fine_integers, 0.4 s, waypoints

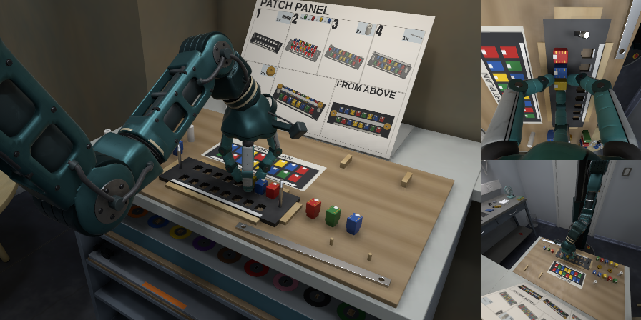R 481 -235 38, 0 0 -100, -53 85 0, 24, tips 0 -21 153, 17 10 153, -18 10 153. Base. Camera -178 -289 464, 86 9 -51, 10 -99 0
48086,-23471,3789,-8703,30174,-29,2416,0,-2090,15265,1731,999,15251,-1753,1012,15285,0,0,0

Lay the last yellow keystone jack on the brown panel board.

48094,-23468,3797,-8703,30175,-29,37,0,465,13798,-1364,-784,13038,1336,-741,13136,3,0,1
